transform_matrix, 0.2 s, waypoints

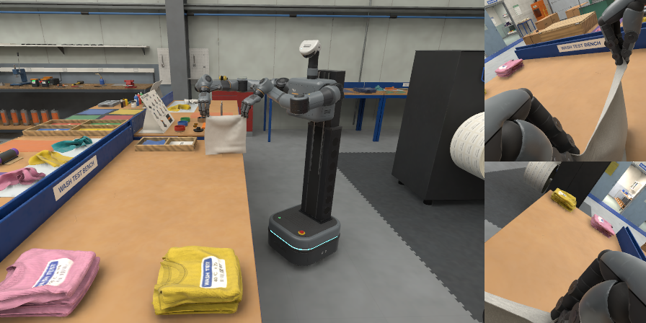R 660 -244 249, 1 12 -99, 63 77 10, 0, tips 15 44 124, 24 51 125, 6 49 125, -13 47 121. L 471 -129 248, 19 -23 -96, -94 -32 -11, 0, tips 16 -42 123, 24 -51 125, 6 -48 125, -13 -48 121. Base. Camera 1475 1349 606, -52 -78 -35, -83 56 1
right matrix: -0.776 0.630 0.010 0.660 0.626 0.770 0.121 -0.244 0.069 0.100 -0.993 0.249; gripper: 0.000; thumb: 0.015 0.044 0.124; index: 0.024 0.051 0.125; middle: 0.006 0.049 0.125; ring: -0.013 0.047 0.121
left matrix: 0.280 -0.942 0.186 0.471 -0.920 -0.319 -0.227 -0.129 0.273 -0.108 -0.956 0.248; gripper: 0.000; thumb: 0.016 -0.042 0.123; index: 0.024 -0.051 0.125; middle: 0.006 -0.048 0.125; ring: -0.013 -0.048 0.121
base: 0.000 0.000 0.000

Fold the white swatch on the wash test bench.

right matrix: -0.767 0.641 0.000 0.667 0.638 0.763 0.103 -0.234 0.066 0.079 -0.995 0.239; thumb: 0.018 0.062 0.118; index: 0.023 0.040 0.121; middle: 0.006 0.043 0.122
left matrix: 0.292 -0.944 0.154 0.477 -0.916 -0.322 -0.237 -0.119 0.274 -0.072 -0.959 0.238; thumb: 0.022 -0.075 0.106; index: 0.022 -0.029 0.114; middle: 0.006 -0.037 0.119; ring: -0.012 -0.048 0.121
base: 0.000 0.000 0.001
